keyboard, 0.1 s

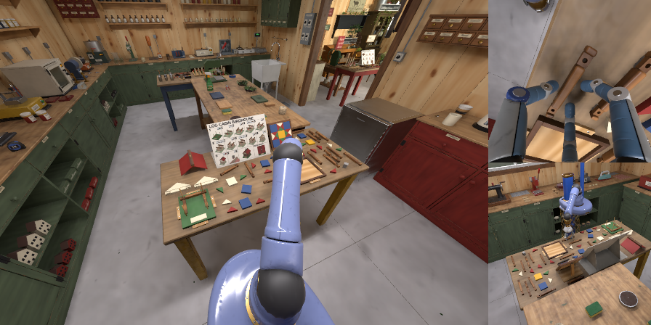R 256 758 644, 0 100 1, -37 0 93, 40, tips 0 -28 147, 24 14 147, -24 14 146. Base. Head -26 42. Camera 785, 0 67 74, 100 0 0

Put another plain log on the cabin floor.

> f1 x1
